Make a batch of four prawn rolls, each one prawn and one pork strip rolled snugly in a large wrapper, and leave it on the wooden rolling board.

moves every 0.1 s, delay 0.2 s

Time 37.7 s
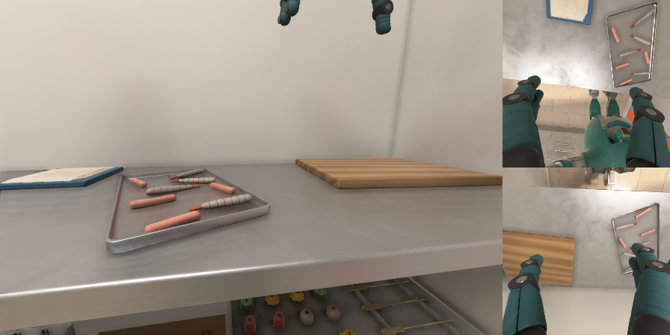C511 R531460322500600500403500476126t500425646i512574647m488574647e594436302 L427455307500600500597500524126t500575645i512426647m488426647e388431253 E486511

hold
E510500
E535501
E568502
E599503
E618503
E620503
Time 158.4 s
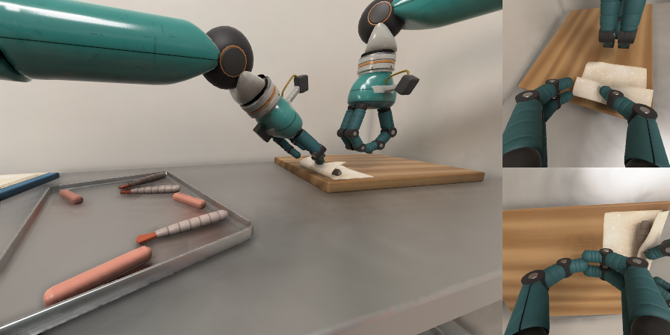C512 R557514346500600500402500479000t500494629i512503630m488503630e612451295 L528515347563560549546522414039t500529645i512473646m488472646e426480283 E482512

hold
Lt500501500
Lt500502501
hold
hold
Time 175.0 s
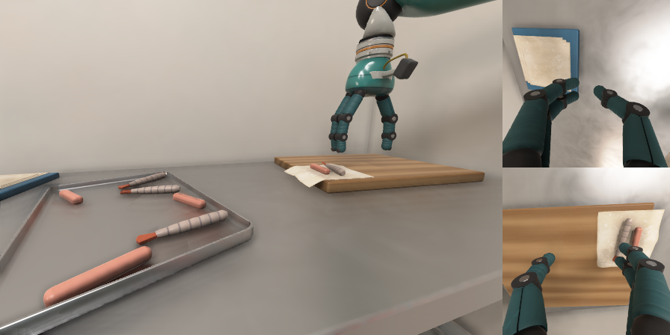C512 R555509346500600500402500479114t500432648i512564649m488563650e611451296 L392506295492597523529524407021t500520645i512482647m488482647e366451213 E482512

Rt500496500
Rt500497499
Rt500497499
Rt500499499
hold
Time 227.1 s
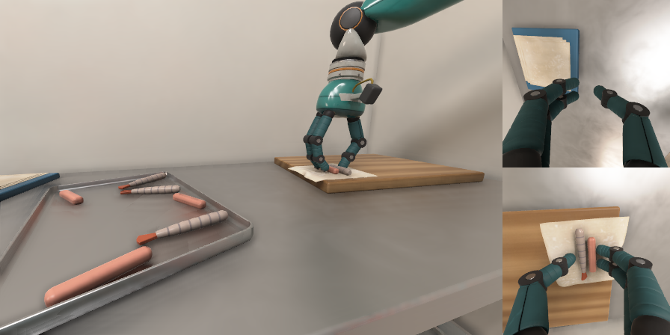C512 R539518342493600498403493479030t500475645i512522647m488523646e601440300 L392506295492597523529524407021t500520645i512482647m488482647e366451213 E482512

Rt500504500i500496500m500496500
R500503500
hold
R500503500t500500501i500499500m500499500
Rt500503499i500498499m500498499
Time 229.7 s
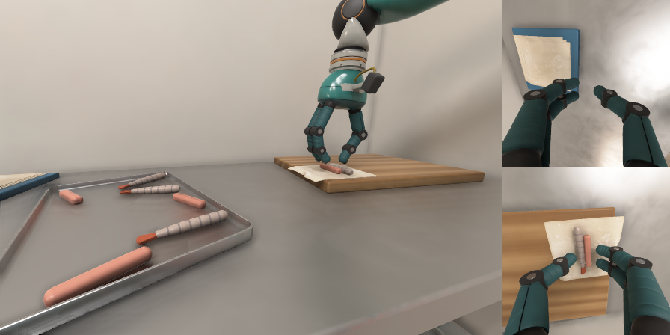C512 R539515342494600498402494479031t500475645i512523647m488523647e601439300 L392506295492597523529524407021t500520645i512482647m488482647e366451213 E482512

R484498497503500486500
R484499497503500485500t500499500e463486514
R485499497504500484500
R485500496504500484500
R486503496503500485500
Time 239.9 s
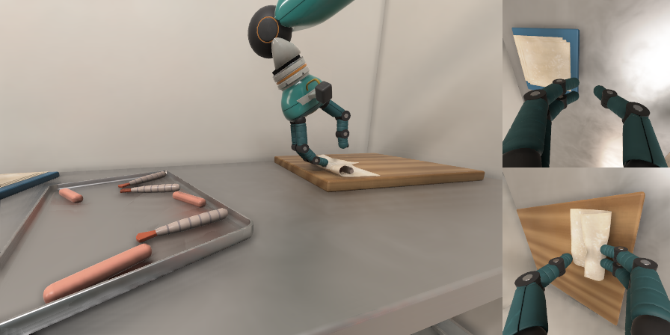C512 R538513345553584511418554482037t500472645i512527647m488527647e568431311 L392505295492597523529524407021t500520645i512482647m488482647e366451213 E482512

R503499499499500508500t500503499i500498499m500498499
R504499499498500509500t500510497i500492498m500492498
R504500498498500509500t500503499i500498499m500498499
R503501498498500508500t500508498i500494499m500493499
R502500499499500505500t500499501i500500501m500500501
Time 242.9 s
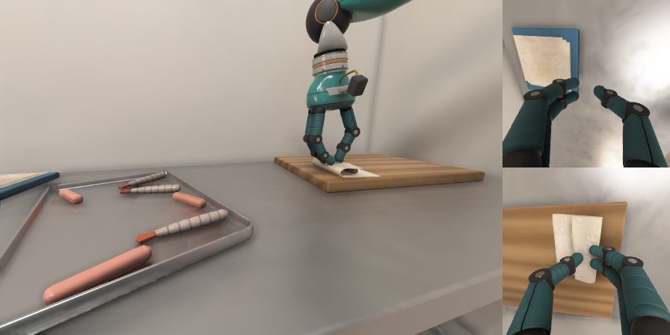C512 R540515343513599502403513479009t500487646i512513647m488513647e592435304 L392506295492597523529524407021t500520645i512482647m488482647e366451213 E482512

hold
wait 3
Ri500501500
hold
hold
R500500500500500499500
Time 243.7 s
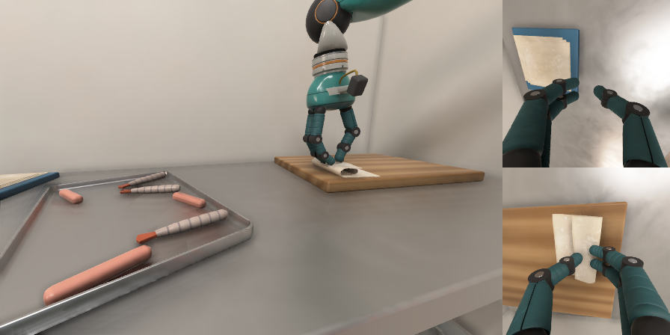C512 R540515343513599502403513479010t500486646i512513646m488513647e592435304 L392506295492597523529524407021t500520645i512482647m488482647e366451213 E482512

R501500500501500497500
R502499501501500496500
R502499500501500497500
R502499500
R502500500
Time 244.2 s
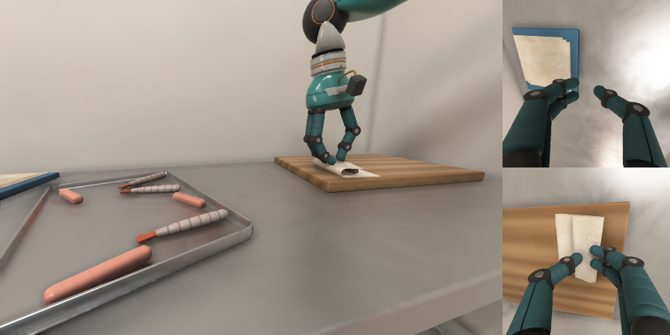C512 R540515343517598503404518479010t500486646i512513646m488513647e591434304 L392506295492597523529524407021t500520645i512482647m488482647e366451213 E482512

R503500501
R503500501
R503500501499500502500
R503501500499500504500
R502501500499500506500
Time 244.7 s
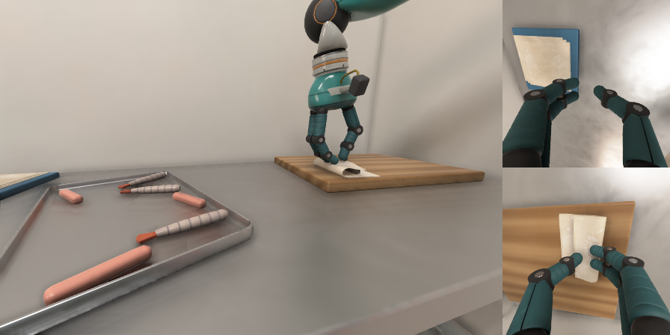C512 R542515343517599503404517479010t500486646i512513646m488513647e592435304 L392506295492597523529524407021t500520645i512482647m488482647e366451213 E482512

R501501500498500506500
R501501501498500506500
R501501501499500507500
R501501500499500507500
R502501500498500507500
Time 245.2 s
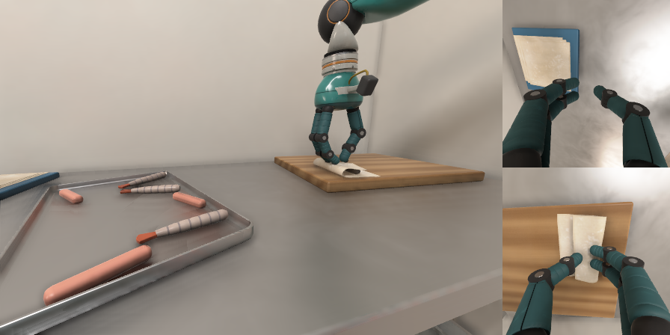C512 R542515344505600501402505478010t500486646i512513646m488513647e598437301 L392506295492597523529524407021t500520645i512482647m488482647e366451213 E482512

R502502501498500507500
R501502500499501506500
R501502500499501506500e507501495
R501502500498500507500i500499500
R501502500498500505500
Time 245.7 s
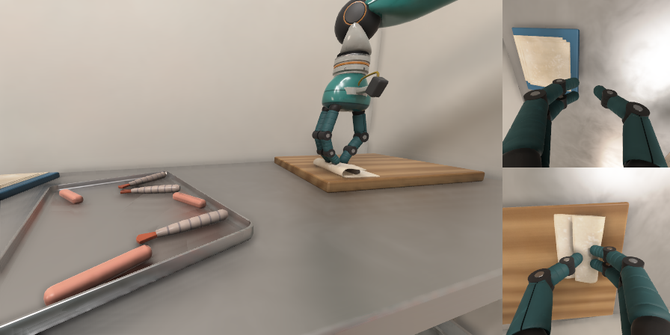C512 R543516344494600499402493479010t500486645i512513646m488513647e602439299 L392506295492597523529524407021t500520645i512482647m488482647e366451213 E482512

R500502500499500504500
Rt500498501
hold
hold
Rt500497501
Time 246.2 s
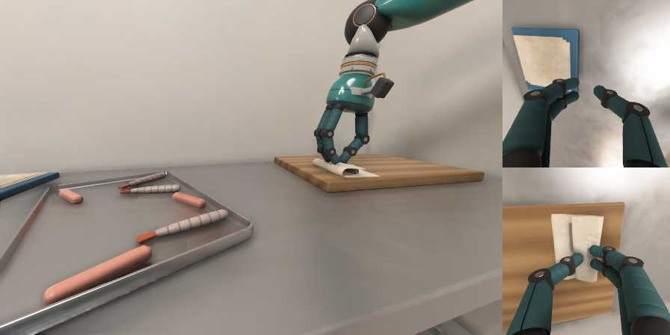C512 R543516344486599497403486479009t500487645i512513646m488513647e605440297 L392506295492597523529524407021t500520645i512482647m488482647e366451213 E482512

R500502499
hold
hold
Rt500498501
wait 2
R501502500499500501500
R502502500499500502500
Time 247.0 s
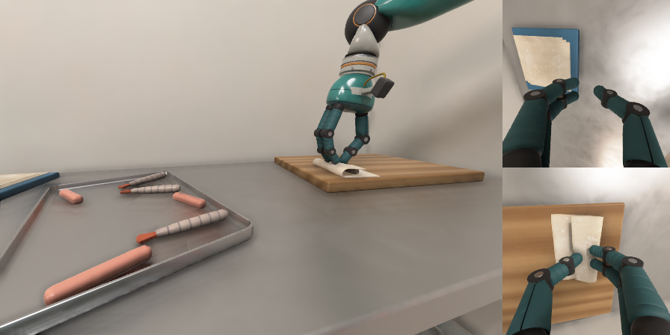C512 R543516344486599497403486479010t500486645i512513646m488513647e605440297 L392506295492597523529524407021t500520645i512482647m488482647e366451213 E482512

R503501501499500503500t500498501
R503501501499500503500
R503501501499500505500t500499501
R503501501499500506500
R504501501499500506500
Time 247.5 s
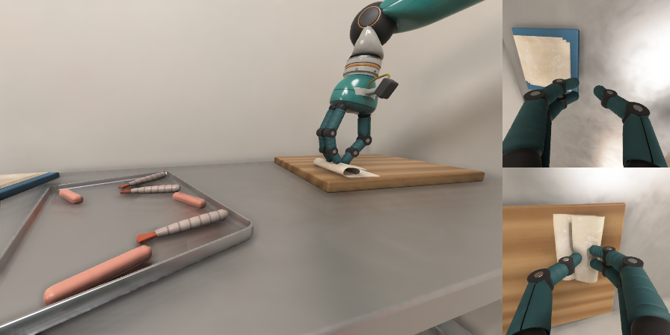C512 R544516344481598495404481479011t500485646i512513646m488513647e607442296 L392506295492597523529524407021t500520645i512482647m488482647e366451213 E482512

R503502501498500507500
R502502501498500507500t500501500
R502501501499500507500
R503502500499500507500
R503502500498500507500t500501499
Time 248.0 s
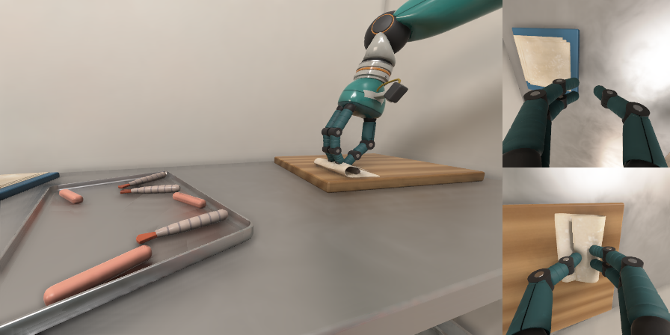C512 R545516344469595492407468480011t500485646i512513646m488513647e611444293 L392506295492597523529524407021t500520645i512482647m488482647e366451213 E482512

R502501500498500507500
R501501501499500508500
R501501501499500505500
hold
hold
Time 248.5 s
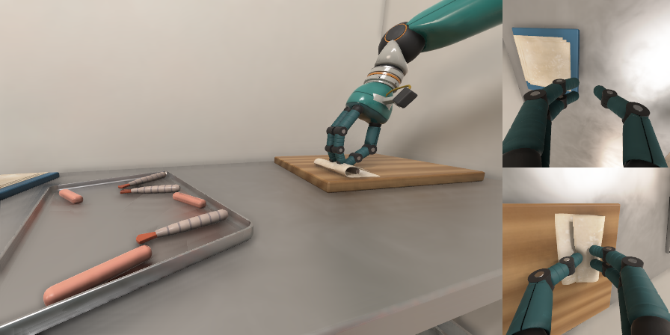C512 R546517345456589490413455481010t500486645i512513646m488513647e614446291 L392506295492597523529524407021t500520645i512482647m488482647e366451213 E482512

hold
hold
hold
hold
hold
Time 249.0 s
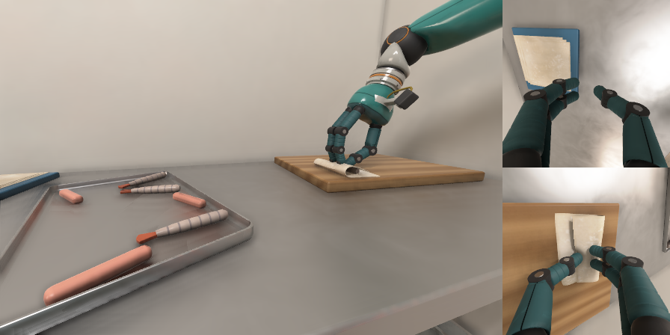C512 R546517345456589490413455481010t500486645i512513646m488513647e614446292 L392506295492597523529524407021t500520645i512482647m488482647e366451213 E482512

hold
R499500500
hold
R498501499
hold
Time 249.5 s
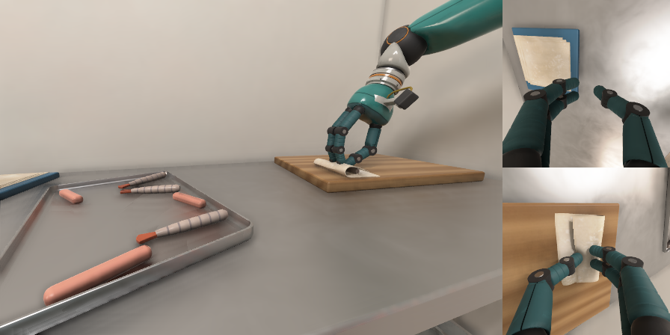C512 R546517345456589490413455481010t500486645i512513646m488513647e613446292 L392506295492597523529524407021t500520645i512482647m488482647e366451213 E482512

R499501499
R499501499500500501500
R498501499
R498501499500500501500
R498501499i500501500
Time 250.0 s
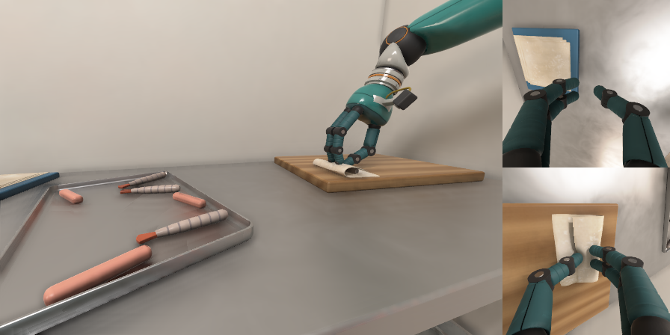C512 R545517344455589490413454481009t500486645i512513646m488513647e614446292 L392506295492597523529524407021t500520645i512482647m488482647e366451213 E482512

R498500499499500501500t500499501
hold
hold
R500501500
Rt500499500
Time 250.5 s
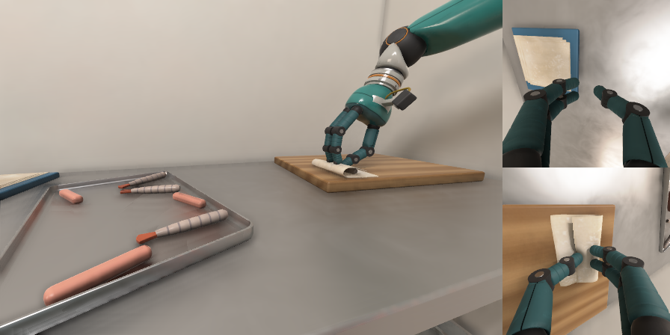C512 R544517344454588489414453482010t500486646i512513646m488513647e614446292 L392506295492597523529524407021t500520645i512482647m488482647e366451213 E482512

Ri500499500
Rt500498500
hold
hold
hold
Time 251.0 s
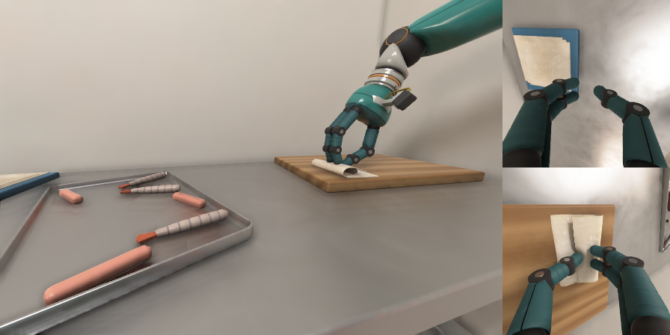C512 R544517344454588489414453482009t500486645i512513647m488513647e614446292 L392506295492597523529524407021t500520645i512482647m488482647e366451213 E482512

Rt500498501
R500500500500500501500
R500500500500500502500
R501500501500500504500
R501500501499500505500
R501500500499500504500
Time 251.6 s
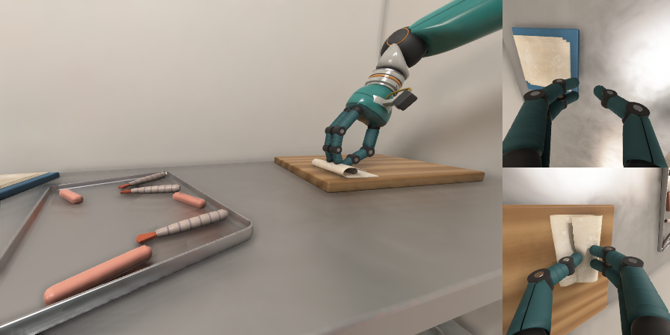C512 R544517344453587489414452482010t500486645i512513646m488513647e614447292 L392506295492597523529524407021t500520645i512482647m488482647e366451213 E482512

hold
Rt500499501
hold
hold
R499500500500500499500t500496500i500503500m500503500
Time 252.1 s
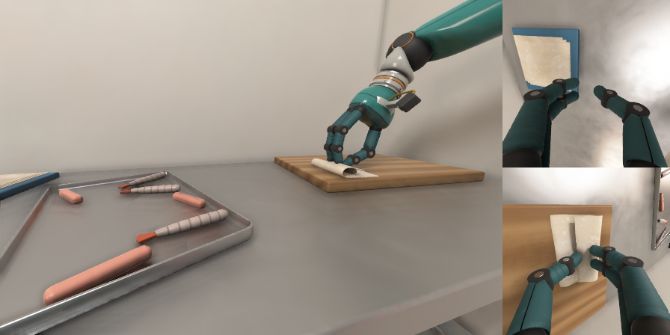C512 R544517344448585488417447482010t500486646i512513646m488513647e615447291 L392506295492597523529524407021t500520645i512482647m488482647e366451213 E482512

R497499499t500495500
R497499499500500499500t500495500
R499500500
hold
hold
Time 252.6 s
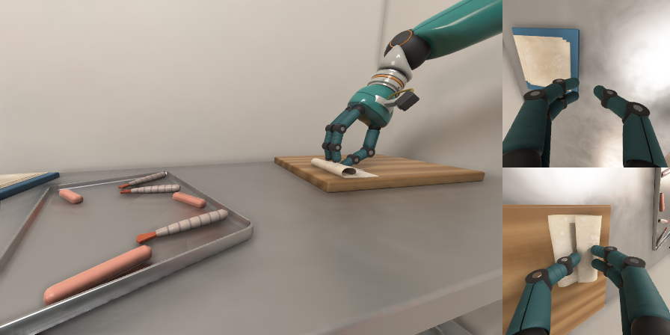C512 R544517344450586488416448482016t500482646i512515647m488516647e614447291 L392506295492597523529524407021t500520645i512482647m488482647e366451213 E482512

R499500499501500497500t500495500i500504500m500503500
R497499499501500495500t500494500
R497499500501500496500i500503500
Rt500496501
hold
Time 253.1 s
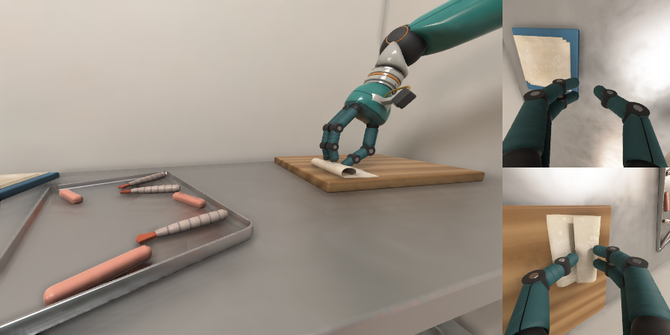C512 R543516344454588489414453482023t500478645i512519647m488518647e613446292 L392506295492597523529524407021t500520645i512482647m488482647e366451213 E482512

Rt500498501
R500501500t500495501i500503500m500503500
R498501500501500496500e496494503
R497501499501500493500m500503500
R497501500501500495500
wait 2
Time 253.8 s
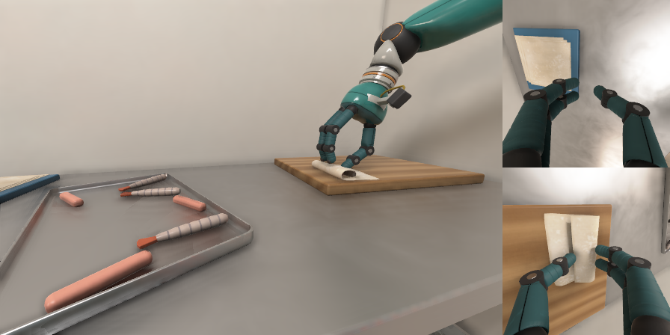C512 R542517343460591491411459481029t500476646i512522647m488521647e612445293 L392507295492597523529524407021t500520645i512482647m488482647e366451213 E482512

hold
R498501499500500499500t500494500i500504500m500504500
R497500499501500496500t500493500
R496501499502500492500i500503500m500503500
R495501499502500489500
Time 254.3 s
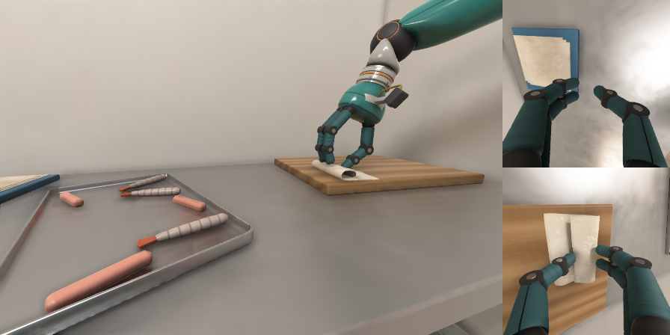C512 R542517343461592491410460481030t500475645i512522647m488523647e611445293 L392507295492597523529524407021t500520645i512482647m488482647e366451213 E482512

R495501499502499487500
R496501500503500487500t500498501
R497502499504500487500t500502500e483490508
R497502498503500487500t500504500
R497501499502500487500
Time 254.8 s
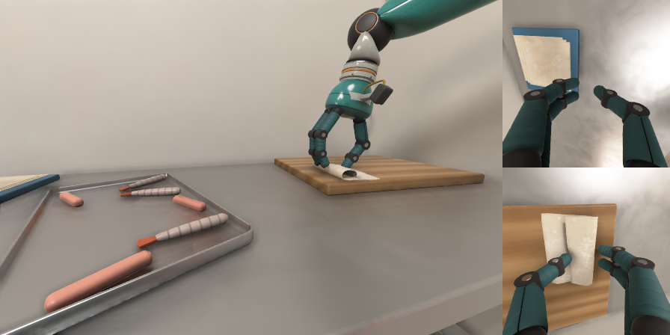C512 R540518343483599496404483479039t500469646i512525647m488525647e603441298 L392507295492597523529524407021t500520645i512482647m488482647e366452213 E482512

R497501500503500489500
R498502500502500490500
R499501500502500492500
R499501500
hold
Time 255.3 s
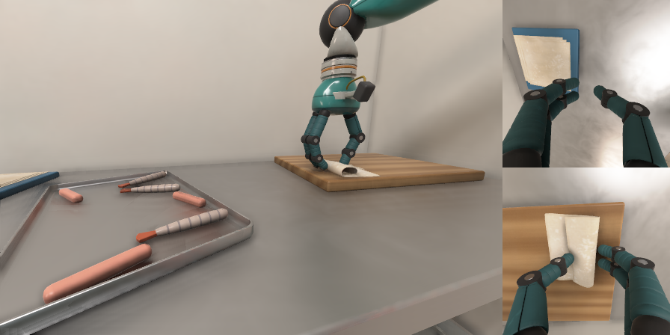C512 R539518343504600500402504479035t500473646i512525647m488525647e596436302 L392505295492597523529524407021t500520645i512482647m488482647e366451213 E482512

hold
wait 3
R500501499
hold
hold
hold
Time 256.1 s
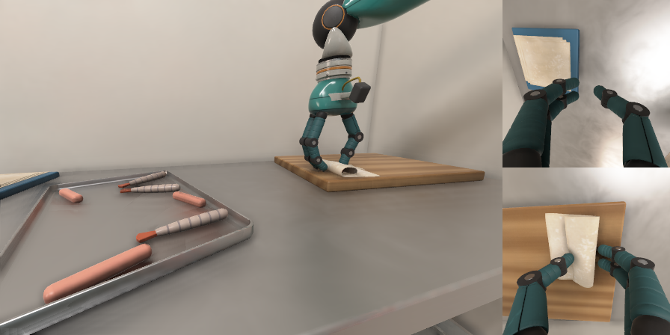C512 R539518343507600501403507479035t500473646i512525647m488525647e594436303 L392505295492597523529524407021t500520645i512482647m488482647e366451213 E482512

hold
Ri500501500
Rm500501500
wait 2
R502501501499501500500t500501500i500499500m500499500
R503501502499503501500t500503500
R503501502500504502500m500498500
R502502502500504502500i500499500
R501501501500504502500i500498500m500497500
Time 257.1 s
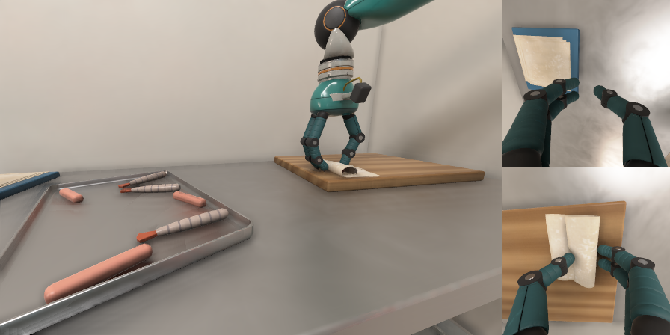C512 R540518343505600500402505482032t500475646i512525646m488525646e596437303 L392505295492597523529524407021t500520645i512482647m488482647e366451213 E482512

R501501501500504502500t500501500
Ri500498500
Rt500502499m500498500
hold
Ri500499500m500498500
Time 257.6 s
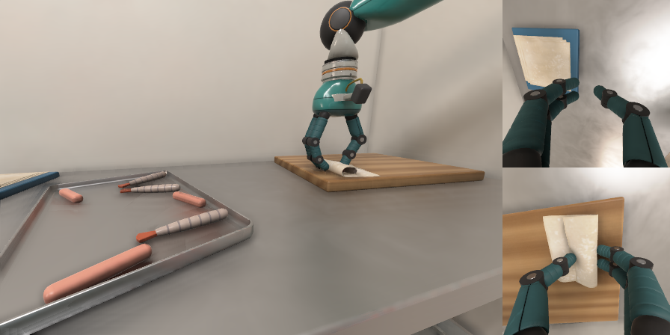C512 R540518343502600500401502487029t500477645i512522646m488523646e597437302 L392505295492597523529524407021t500520645i512482647m488482647e366451213 E482512

hold
hold
R502500500
hold
hold
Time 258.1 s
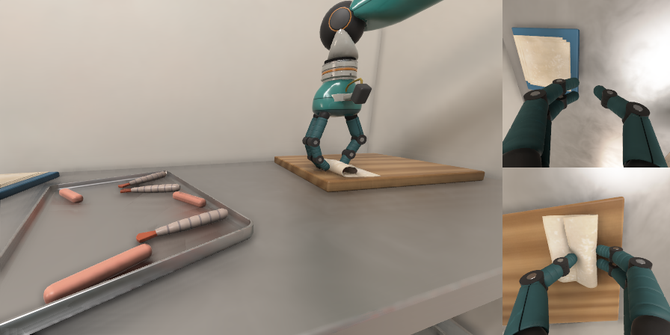C512 R540518343502600500401502487027t500478645i512522646m488522646e597437302 L392505295492597523529524407021t500520645i512482647m488482647e366451213 E482512

Ri500499500
hold
hold
Rt500501500
Rm500499500
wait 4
